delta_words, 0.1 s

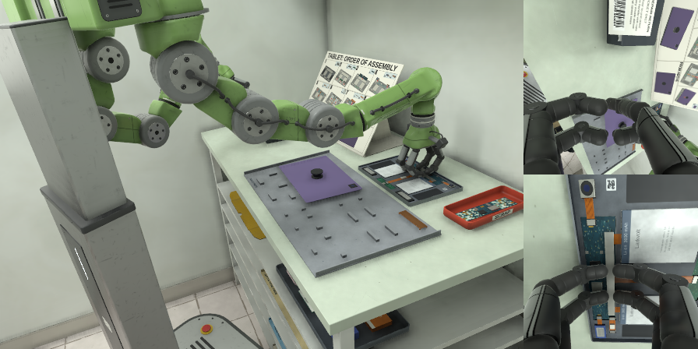R 382 535 964, 2 100 2, -95 3 -31, 4, tips 19 -10 131, 18 10 131, -18 10 131, -18 -10 131. L -113 362 1244, 49 87 -1, 86 -48 19, 0, tips 0 0 147, 18 -11 108, -18 -11 108, -18 11 109. Base. Camera 540, -6 45 89, 99 12 0

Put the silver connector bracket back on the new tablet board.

R down 2 close 4t500505497i500491494m500491495r500508495 L right 0t500500500i500500500m500500500r500500500 B500500500
